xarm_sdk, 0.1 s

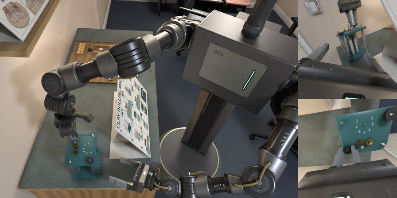R 607 -402 175, 0 -1 -100, 73 68 0, 24. L 600 -182 121, 29 -96 0, -83 -25 -50, 110. Base. Camera 808 41 920, -56 -31 -77, -56 83 7
right.set_servo_cartesian([606.8, -402.2, 174.6, -180.0, 0.4, 133.0])
right.set_gripper_position(188)
left.set_servo_cartesian([600.1, -182.0, 121.3, -89.5, -60.0, -163.8])
left.set_gripper_position(850)
base.move(0.0, 0.0, 0.0)

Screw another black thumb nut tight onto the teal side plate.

right.set_servo_cartesian([606.9, -402.6, 173.5, -180.4, 0.1, 105.5])
right.set_gripper_position(0)
left.set_servo_cartesian([600.2, -182.4, 120.9, -89.5, -60.0, -163.7])
